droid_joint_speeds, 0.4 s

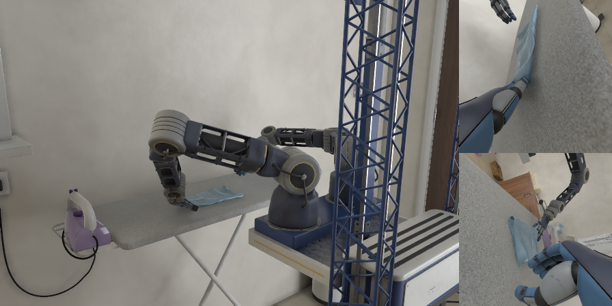R joints 49 95 87 66 -35 74 -113, 777 -153 936, 26 42 -87, -39 87 30, 30, tips 13 18 104, 18 60 106, 4 61 105, -10 61 103. L joints 66 67 50 118 10 -6 -111, 675 237 862, 28 10 -96, -62 78 -10, 25, tips 47 -87 62, 22 -121 81, 4 -130 85, -15 -121 82. Torso joints 599. Camera -620 1012 1498, 76 -60 -25, -62 -79 0

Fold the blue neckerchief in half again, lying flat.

[0.30, -0.32, -0.26, 0.96, -0.35, -0.88, 0.92, 0.63, 0.000, 0.000, 0.000, 0.000, 0.000, 0.000, 0.000, 0.000, 0.000, 0.000, 0.000, 0.000, 0.00, 0.01, 0.00, 0.00, 0.00, 0.00, 0.00, 0.70, 0.000, 0.000, 0.000, 0.000, 0.000, 0.000, 0.001, -0.004, -0.006, 0.000, 0.000, 0.000, 0.003]
